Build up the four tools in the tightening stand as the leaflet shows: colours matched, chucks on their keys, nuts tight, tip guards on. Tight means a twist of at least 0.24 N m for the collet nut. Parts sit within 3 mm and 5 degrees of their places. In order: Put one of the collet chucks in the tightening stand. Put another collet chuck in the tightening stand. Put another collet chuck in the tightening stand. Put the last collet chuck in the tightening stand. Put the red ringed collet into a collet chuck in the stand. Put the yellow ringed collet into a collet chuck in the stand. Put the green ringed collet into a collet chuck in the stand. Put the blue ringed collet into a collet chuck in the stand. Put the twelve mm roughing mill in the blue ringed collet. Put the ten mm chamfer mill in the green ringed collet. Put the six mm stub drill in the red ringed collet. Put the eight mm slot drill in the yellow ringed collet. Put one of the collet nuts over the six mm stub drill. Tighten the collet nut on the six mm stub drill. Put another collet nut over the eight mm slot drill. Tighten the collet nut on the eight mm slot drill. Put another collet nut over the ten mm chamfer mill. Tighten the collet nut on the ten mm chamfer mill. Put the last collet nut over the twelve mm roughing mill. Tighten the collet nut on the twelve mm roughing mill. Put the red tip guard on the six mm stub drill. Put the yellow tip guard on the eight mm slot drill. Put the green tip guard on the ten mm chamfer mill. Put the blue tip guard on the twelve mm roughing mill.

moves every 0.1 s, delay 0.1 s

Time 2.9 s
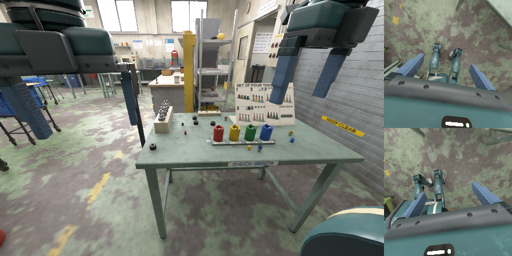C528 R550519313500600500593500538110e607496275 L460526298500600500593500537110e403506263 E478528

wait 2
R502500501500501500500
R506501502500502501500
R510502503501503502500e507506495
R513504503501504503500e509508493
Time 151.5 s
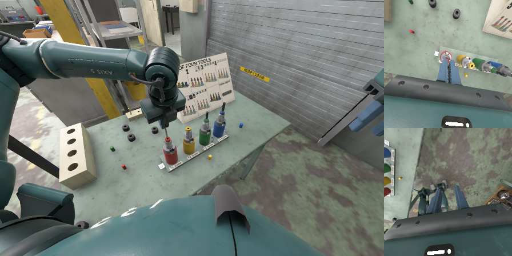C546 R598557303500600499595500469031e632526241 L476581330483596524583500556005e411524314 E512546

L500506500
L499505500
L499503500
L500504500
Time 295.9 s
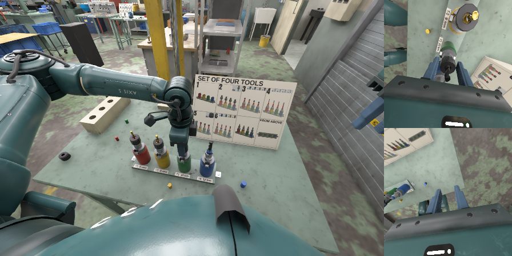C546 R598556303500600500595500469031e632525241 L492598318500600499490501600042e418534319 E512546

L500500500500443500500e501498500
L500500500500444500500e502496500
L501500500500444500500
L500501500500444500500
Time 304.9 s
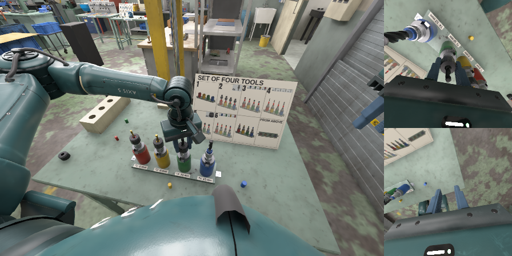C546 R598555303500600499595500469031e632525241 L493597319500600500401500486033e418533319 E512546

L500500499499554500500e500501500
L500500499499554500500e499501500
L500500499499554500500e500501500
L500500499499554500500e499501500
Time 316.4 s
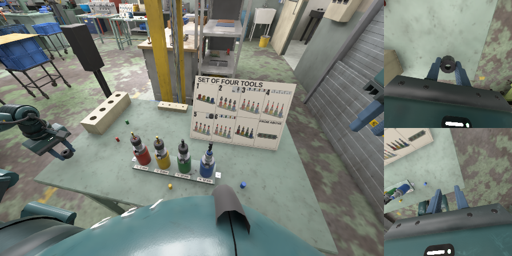C546 R598557303500600499595500469031e632526240 L379618325499600501458500409034e368539254 E512546

L549483482499503499500
L548483482499503499500
L549483483500503499500e500502499
L550483484500503500500e500504505
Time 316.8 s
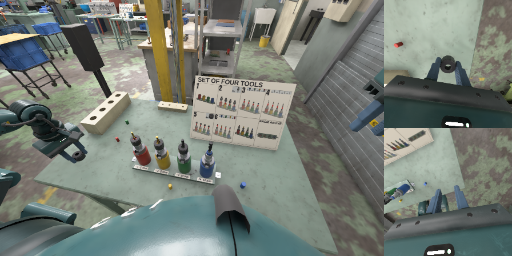C546 R598557303500600499595500469031e632526240 L398611318500600500455500411034e368539251 E512546

L550482486499503500500
L549481487499503499500
L550481489499504499500
L551480491500504500500
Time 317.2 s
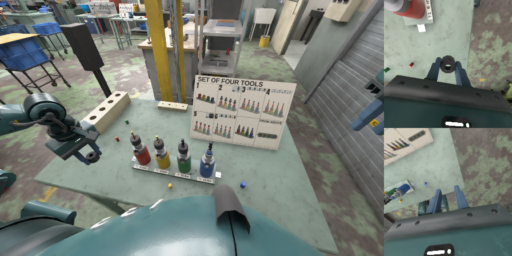C546 R598557303500600500595500469031e632526241 L422602312500600500450500413034e368539259 E512546

L552481493500503500500
L551482494500503499500e514496547
Re500496499 L551483496499503499500e520493552
L552482498499503499500e527491555
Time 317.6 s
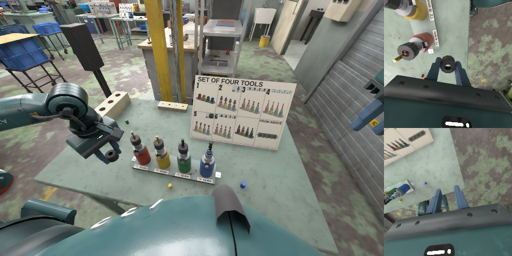C546 R598558303500600500595500469031e632526240 L441596309500600501447500415034e374539279 E512546

L553482499500503500500
L553481499500503500500
L552481501500503499500
L551482504500503499500
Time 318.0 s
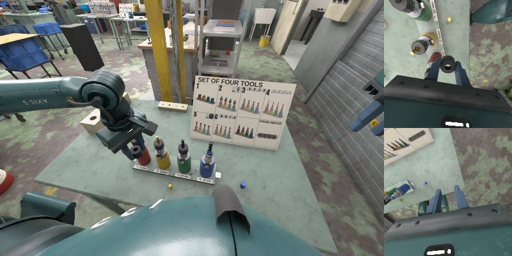C546 R598558303500600499595500469031e632526240 L466587309499600500442500418034e391535302 E512546

L551482505500504500500e549485538
L552481505500504500500e552483532
L552481506500503499500
L551482506500503499500
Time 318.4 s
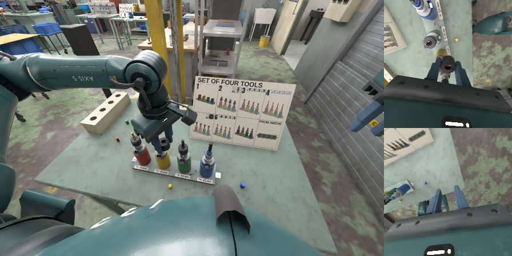C546 R598557303500600499595500469031e632526240 L488578312499600500438500421034e413528316 E512546

L550483506500503499500
L548485505500503499500
L541490504
L533497504500502500500
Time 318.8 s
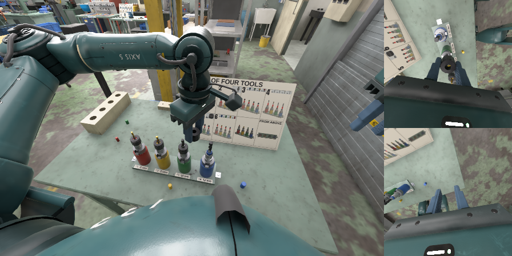C546 R598557303500600500595500469031e632526240 L508572314500600500435499424034e433524322 E512546

L522505503
L513511502501501499500
L505511501501501499500
L501508501
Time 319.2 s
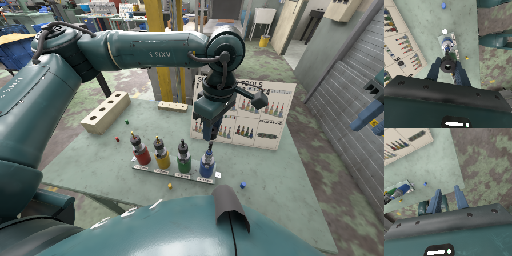C546 R598557303500600499595500469031e632526240 L515575315500600500434500425034e440525323 E512546

L500504500
hold
hold
hold
